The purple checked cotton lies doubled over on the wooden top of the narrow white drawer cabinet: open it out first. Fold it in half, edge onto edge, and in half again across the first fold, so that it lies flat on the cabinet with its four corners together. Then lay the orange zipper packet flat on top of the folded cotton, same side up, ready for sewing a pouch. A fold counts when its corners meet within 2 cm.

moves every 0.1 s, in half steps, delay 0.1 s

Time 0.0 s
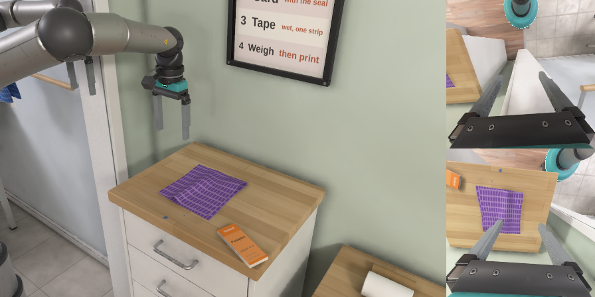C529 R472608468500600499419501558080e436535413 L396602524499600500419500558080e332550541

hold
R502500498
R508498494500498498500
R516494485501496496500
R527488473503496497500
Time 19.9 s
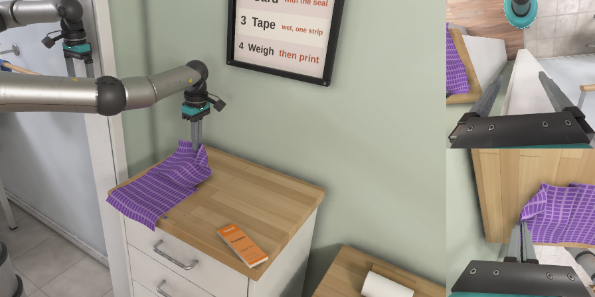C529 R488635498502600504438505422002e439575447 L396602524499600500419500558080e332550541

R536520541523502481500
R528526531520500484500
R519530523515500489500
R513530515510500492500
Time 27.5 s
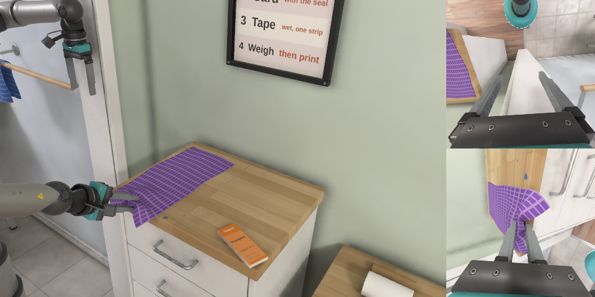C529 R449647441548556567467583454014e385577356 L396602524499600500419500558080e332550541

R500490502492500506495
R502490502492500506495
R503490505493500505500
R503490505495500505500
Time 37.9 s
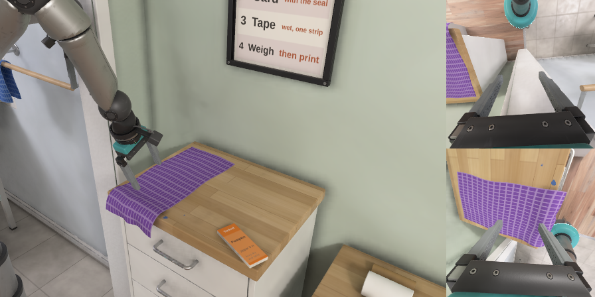C529 R459632454518594529450534420080e423516415 L396602524499600500419500558080e332550541

R527510543479502514500e515516577
R537514553476504515500e524534569
R546518560474508515500e531552564
R547520564474508515500e533566563
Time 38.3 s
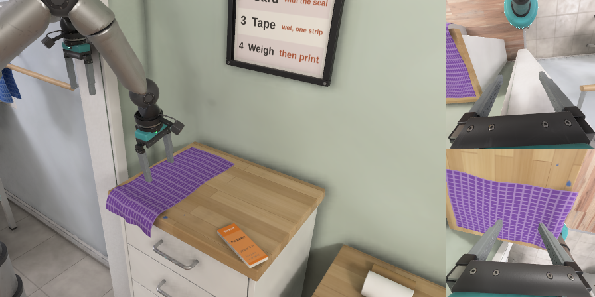C529 R466634465508599513446515417080e427519433 L396602524499600500419500558080e332550541

R537526553479506514500e531570552
R523534534488504508500e527564533
R513542517495502503500e520550513
R507542506e516540500
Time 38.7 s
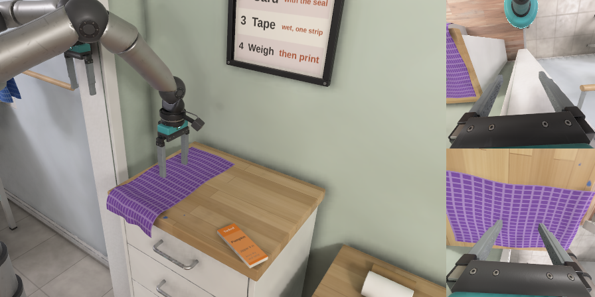C529 R472641475500600499442499418080e434534444 L396602524499600500419500558080e332550541

R504530501e512526494
R502514500e505510495
hold
hold
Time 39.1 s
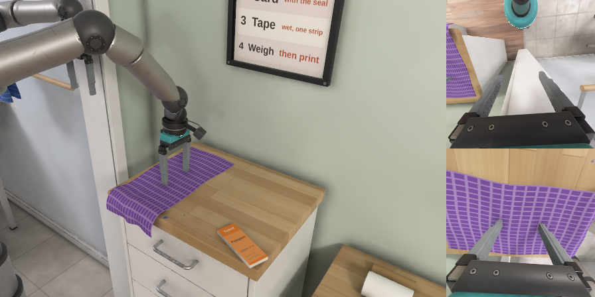C529 R473646476499600499442499419080e437540444 L396602524499600500419500558080e332550541

hold
R500502500
hold
R498504500
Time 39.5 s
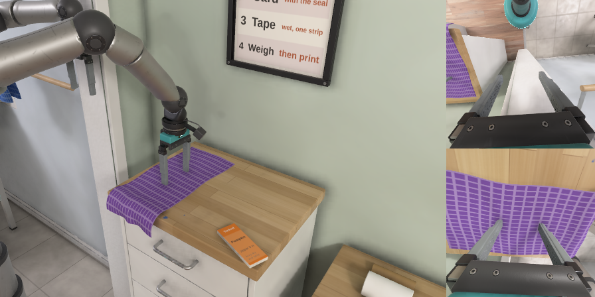C529 R473646476500600499442499418080e437540444 L396602524499600500419500558080e332550541

R500504500
R500506498
hold
R498506498
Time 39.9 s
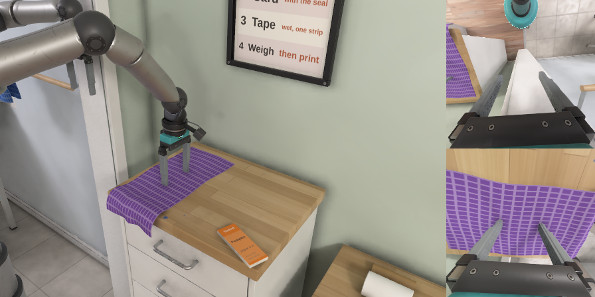C529 R473647476500600500442500418079e437540444 L396602524499600500419500558080e332550541

hold
hold
R502504502
R508504508498502502500
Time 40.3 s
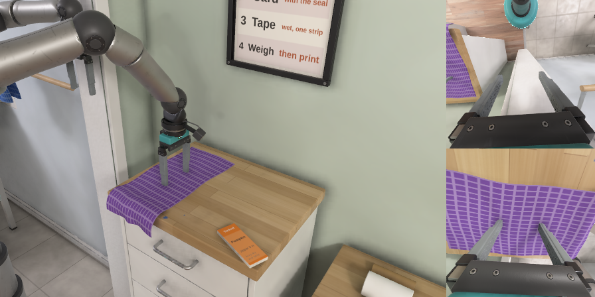C529 R473647476500600500442500418079e437540444 L396602524499600500419500558080e332550541

R515506516
R518506522
R518506522
R515504518
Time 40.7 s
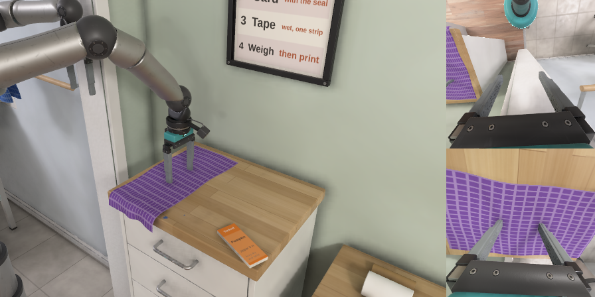C529 R476647480500600500441500419079e437543446 L396602524499600500419500558080e332550541

R510504510
hold
hold
hold
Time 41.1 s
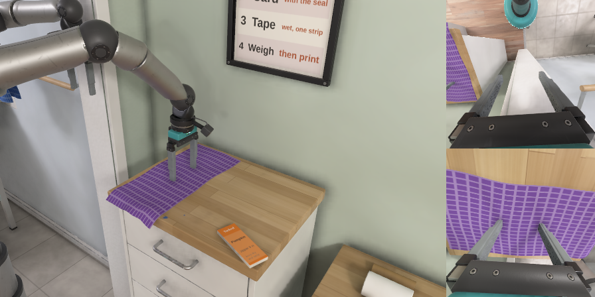C529 R478647482500600499442500419079e437545448 L396602524499600500419500558080e332550541

hold
R497482495e501488486
R492460488500502500500e499468467
R480450469503506495500e497446438
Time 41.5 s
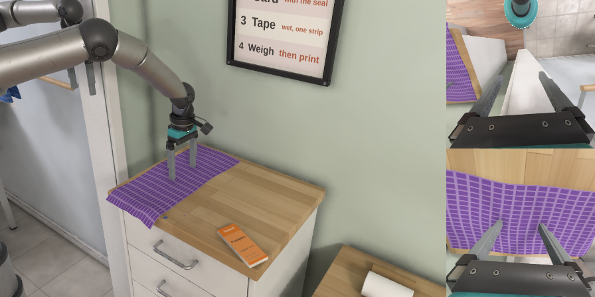C529 R477644481500600499441499419080e437544447 L396602524499600500419500558080e332550541

R466452449508510492500e493438410
R455468435513516487500e486438398
R447486427514520483500e472438414
R441492423516520483500e461436434
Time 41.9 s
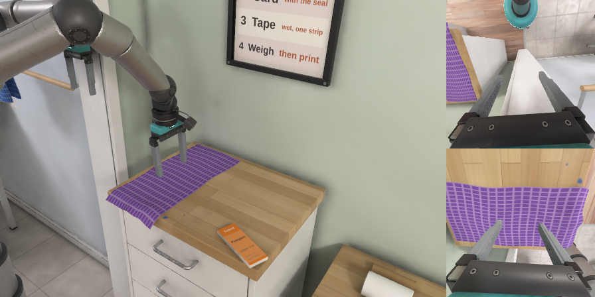C529 R470636469509599507434511425080e435532429 L396602524499600500419500558080e332550541

R443492424514520485500e457438462
R457494443511516488500e464450496
R475498464508510492500e475466519
R483498474505508495500e481476522
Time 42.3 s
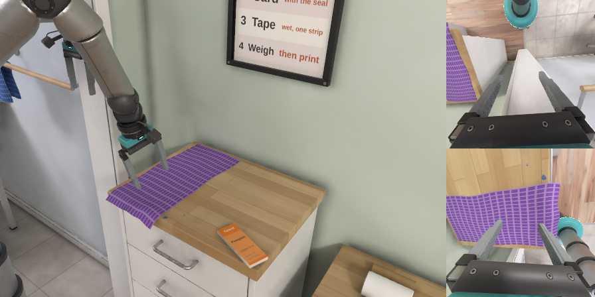C529 R459634455521597515427526436080e427518421 L396602524499600500419500558080e332550541

R479498473503508497500e491494465
R479498475503508497500e501518406
R483498476505506495500e499524403
R484500472506506493500e493524414
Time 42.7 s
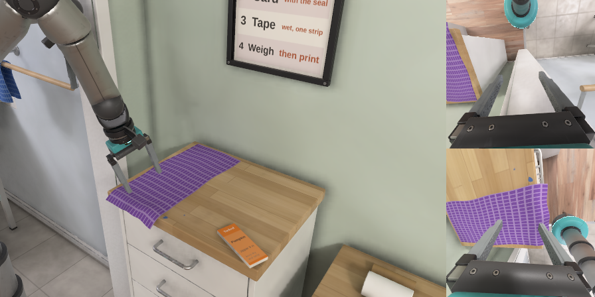C529 R455634449525595517425530441080e424517413 L396602524499600500419500558080e332550541

R480500469506510491500e485532404
R477500464508512490500e477544394
R476502462508510490500e468552395
R480506469510504490500e464556404
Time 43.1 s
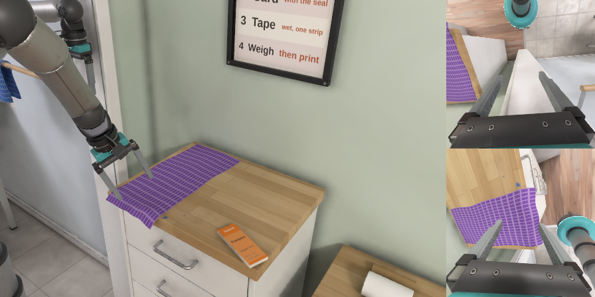C529 R450634442532592520423538449080e421524392 L396602524499600500419500558080e332550541

R487510483516492485500e460556415
R492514490518482482500e457556427
R494516490519478480500e450556431
R494514490519480480500e441564434
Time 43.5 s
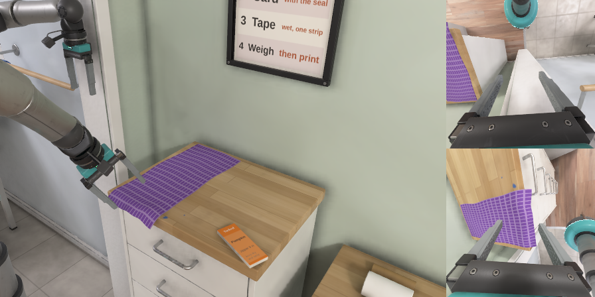C529 R448636438540585534432553449080e412536373 L396602524499600500419500558080e332550541

R495516493516482483500e434574436
R497518497515482487500e434576446
R497518497515482487500e439570462
R497516497513484487500e447556472
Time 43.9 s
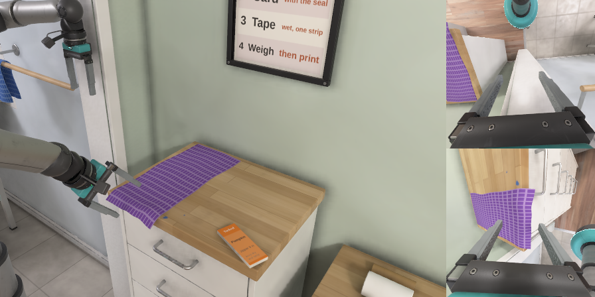C529 R447640437545574550447567448080e399552360 L396602524499600500419500558080e332550541

R497516497513484487500e455552482
R497518497516482485500
R497522495520478482500
R495520495518480484500
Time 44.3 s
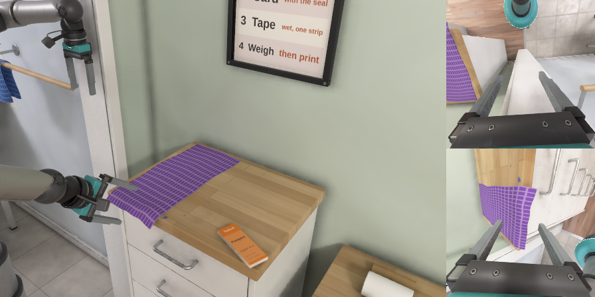C529 R446644436545562564462578451080e388564356 L396602524499600500419500558080e332550541

R497510497510488490500
hold
hold
hold
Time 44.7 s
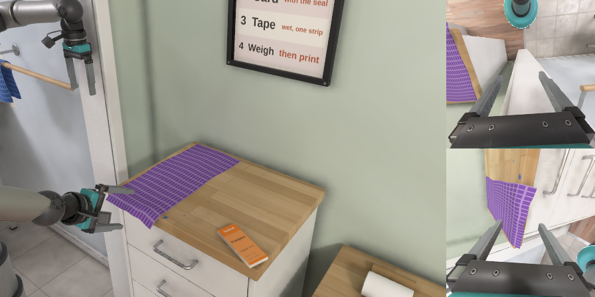C529 R445646436544554572471584454080e385569355 L396602524499600500419500558080e332550541

R508502510500502498478
R518506522503506497500
R522508530503508497500
R521508527502508498500
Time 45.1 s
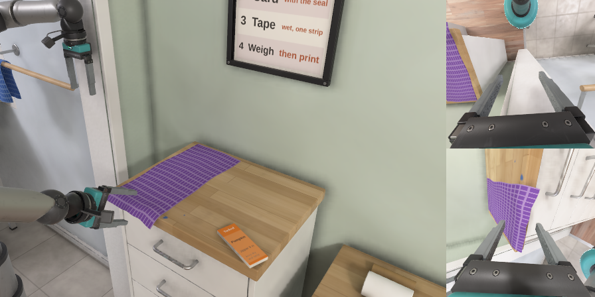C529 R448647439546553571471585456063e385573355 L396602524499600500419500558080e332550541

R516502520504506499500
R510496512504506499500
R505496507502504498500
hold
